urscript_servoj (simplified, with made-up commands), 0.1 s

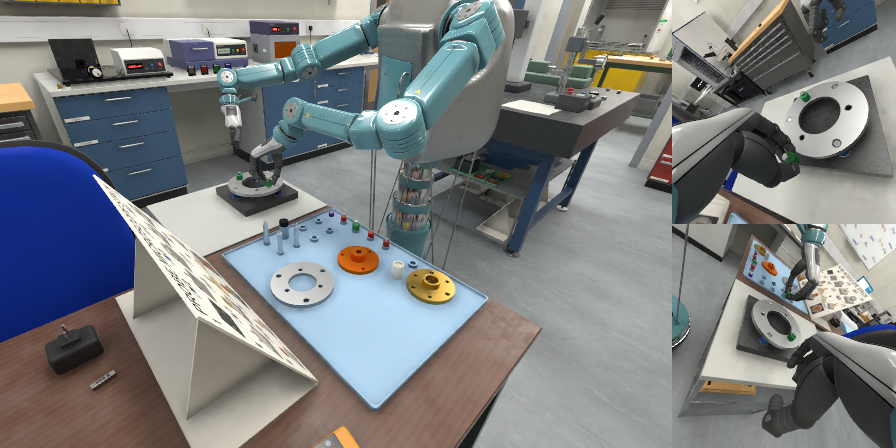R joints 66 17 -41 30 80 -79 -88, 593 -213 102, 0 -1 -100, 9 100 -1, 30, tips 16 16 107, 16 78 107, 6 44 74. L joints 57 29 -72 94 32 -60 42, 527 78 99, -1 0 -100, -91 41 1, 11, tips 16 -33 124, 24 -60 125, 7 -59 125. Torso joints 325. Base. Camera 610 975 514, -26 -80 -53, -96 29 3
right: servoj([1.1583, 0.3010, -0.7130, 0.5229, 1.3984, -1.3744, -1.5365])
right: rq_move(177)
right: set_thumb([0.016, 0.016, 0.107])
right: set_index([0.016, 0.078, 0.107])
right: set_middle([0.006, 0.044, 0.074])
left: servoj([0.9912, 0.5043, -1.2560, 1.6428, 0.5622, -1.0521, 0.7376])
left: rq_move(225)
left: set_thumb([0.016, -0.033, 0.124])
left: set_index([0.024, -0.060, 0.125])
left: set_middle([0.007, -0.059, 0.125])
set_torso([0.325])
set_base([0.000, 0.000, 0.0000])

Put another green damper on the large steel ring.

right: rq_move(176)
right: set_thumb([0.015, 0.015, 0.107])
right: set_index([0.015, 0.078, 0.107])
left: servoj([1.0114, 0.4031, -1.2591, 1.5060, 0.5572, -1.0224, 0.7126])
left: rq_move(255)
left: set_thumb([0.017, -0.051, 0.118])
left: set_index([0.022, -0.051, 0.122])
left: set_middle([0.006, -0.050, 0.121])
